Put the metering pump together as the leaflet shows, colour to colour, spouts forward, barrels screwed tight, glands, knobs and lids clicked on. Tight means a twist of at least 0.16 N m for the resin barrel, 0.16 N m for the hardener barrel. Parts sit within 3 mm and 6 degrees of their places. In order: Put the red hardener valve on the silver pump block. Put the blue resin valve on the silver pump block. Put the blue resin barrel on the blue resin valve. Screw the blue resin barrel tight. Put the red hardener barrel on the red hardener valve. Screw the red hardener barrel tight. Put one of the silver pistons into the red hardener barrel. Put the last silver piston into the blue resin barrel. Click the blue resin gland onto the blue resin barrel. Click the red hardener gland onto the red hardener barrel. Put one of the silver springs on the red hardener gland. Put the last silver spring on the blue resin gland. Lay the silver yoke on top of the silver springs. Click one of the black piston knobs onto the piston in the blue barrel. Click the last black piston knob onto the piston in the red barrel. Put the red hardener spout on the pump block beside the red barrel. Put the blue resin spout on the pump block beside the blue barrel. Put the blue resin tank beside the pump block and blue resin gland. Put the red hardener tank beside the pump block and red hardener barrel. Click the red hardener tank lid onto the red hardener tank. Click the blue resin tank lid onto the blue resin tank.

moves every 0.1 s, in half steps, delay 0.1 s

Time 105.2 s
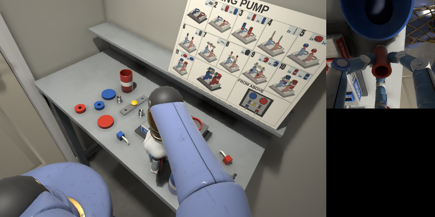C547 R506634322501600500403501474026t500482646i518510646m480512646e513557242

hold
R500496500
R500492500
R500486500
R500480500
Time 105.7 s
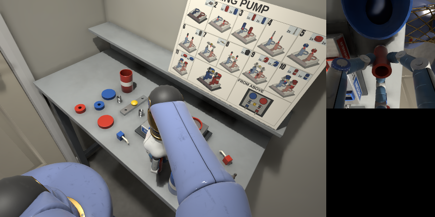C547 R506633322501600500403501474026t500482646i518510646m480512646e513556242

R500472500
R498466500
R498460500500492500500
R500458500500484500500
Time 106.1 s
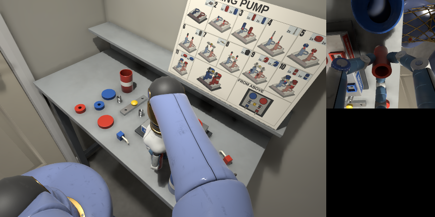C547 R505627321501600500404501474026t500482646i518510646m480512646e511554241

R502458502500478502500
R503458505500472502500
R509460509500468500500e507506507
R512462514500468500500t500513494i481491490m518489490
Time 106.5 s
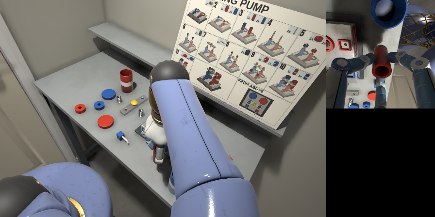C547 R506618322501600500410501456026t500482646i518510646m480512646e510552241

R517468521500468500500
R521474525500468500500
R526482528500468500500
R528490530500468500500
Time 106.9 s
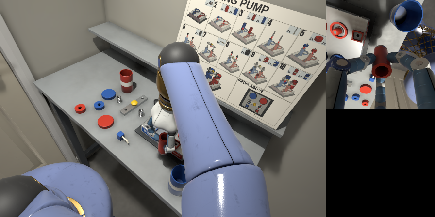C547 R510611327500600500423500436026t500482646i518511646m480511646e512553244

R528494530500468500500
R528498530500468498500e514502532
R528500532500468498500e506492531
R528500532500468498500
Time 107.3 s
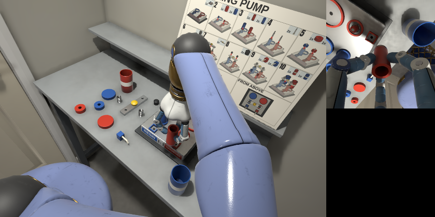C547 R516611333500600500441500419026t500482646i518511646m480511646e516555251

R528498532500468500500
R530498532500468500500
R530500532500468498500
R528502530502468498500
